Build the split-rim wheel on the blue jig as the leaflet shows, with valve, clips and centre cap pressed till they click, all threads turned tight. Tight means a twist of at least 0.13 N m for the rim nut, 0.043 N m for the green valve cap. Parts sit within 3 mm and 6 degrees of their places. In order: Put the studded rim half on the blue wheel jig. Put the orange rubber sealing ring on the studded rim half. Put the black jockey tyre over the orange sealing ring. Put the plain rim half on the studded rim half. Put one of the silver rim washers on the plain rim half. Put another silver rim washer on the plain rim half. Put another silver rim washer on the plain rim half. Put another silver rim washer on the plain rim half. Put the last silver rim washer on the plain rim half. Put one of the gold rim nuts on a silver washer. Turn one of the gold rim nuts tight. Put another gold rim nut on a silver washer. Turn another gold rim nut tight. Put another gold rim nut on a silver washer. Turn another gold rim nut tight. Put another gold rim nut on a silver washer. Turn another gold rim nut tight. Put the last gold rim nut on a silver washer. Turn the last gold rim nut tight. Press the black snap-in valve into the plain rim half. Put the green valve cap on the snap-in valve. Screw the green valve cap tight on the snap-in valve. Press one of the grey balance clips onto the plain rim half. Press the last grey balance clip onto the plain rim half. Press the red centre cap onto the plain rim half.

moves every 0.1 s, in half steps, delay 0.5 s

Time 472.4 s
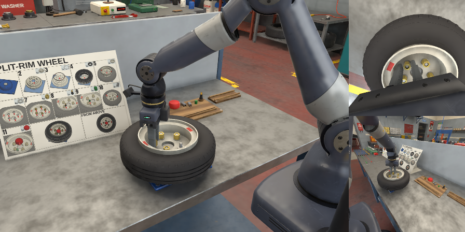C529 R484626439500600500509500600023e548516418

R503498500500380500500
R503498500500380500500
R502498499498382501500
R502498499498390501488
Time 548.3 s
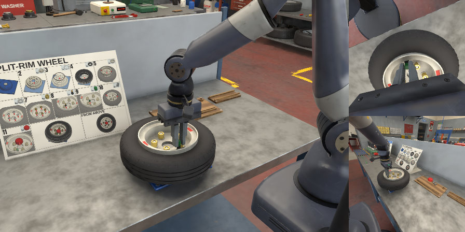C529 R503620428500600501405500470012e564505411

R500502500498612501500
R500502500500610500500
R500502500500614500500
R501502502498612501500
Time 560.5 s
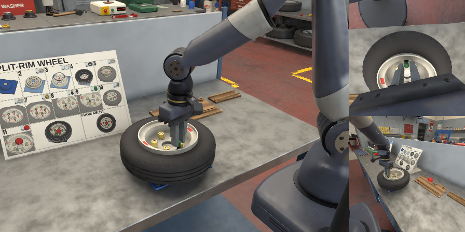C529 R503620428500600499439500421018e564505411

R502498499500548500500
R502500499500594500500
R502500499498610501500
R502500499498612501500
R502500499500614500500
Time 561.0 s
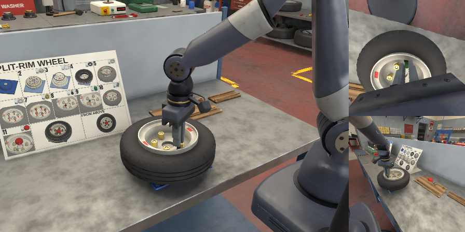C529 R503620428500600500456500410012e564505411

R502500499500614500500
R502500499498612501500
R502500499498614501500
R502500499500612500500
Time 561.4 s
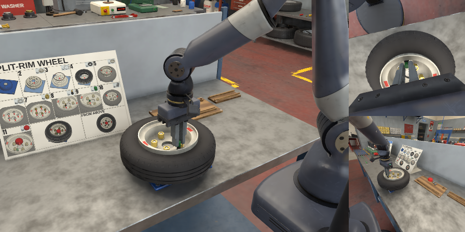C529 R503620428500600500416500446012e564505411

R502500499500612500500
R502500499500612500500
R502500499498612501500
R503500500498612501500
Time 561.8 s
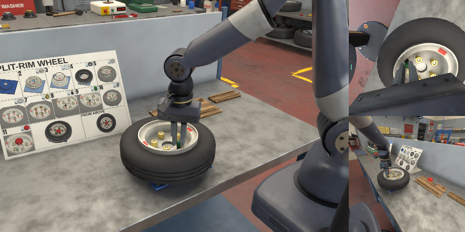C529 R503620428500600500404500528012e564505411

R501500502497612500500
R502500499499612498500
R502500499500612500500
R502500499498612501500
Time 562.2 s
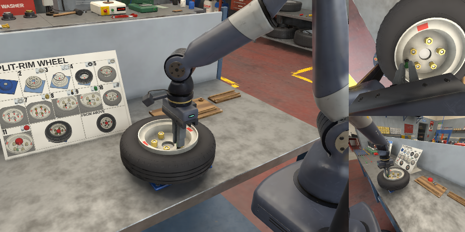C529 R502620428500600501457499590012e564505411

R503500500498612501500
R503500500500612500500
R503500500500612500500
R503500500500612500500
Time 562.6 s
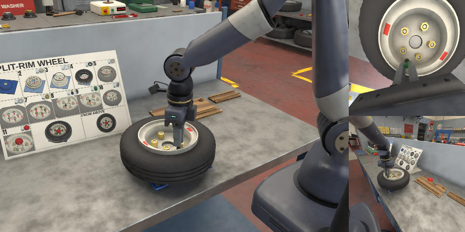C529 R502620428501600500539499592012e564506411

R503500500498612501500
R503498500500610500500
R503498500500612500500
R503500500500612500500
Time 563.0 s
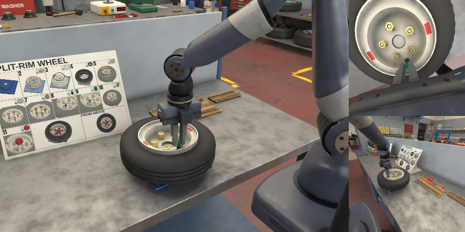C529 R502620429501600500595499532012e564505411

R501500502500610500500
R502500499500612500500
R502498499500604500514
R502498499500564500506
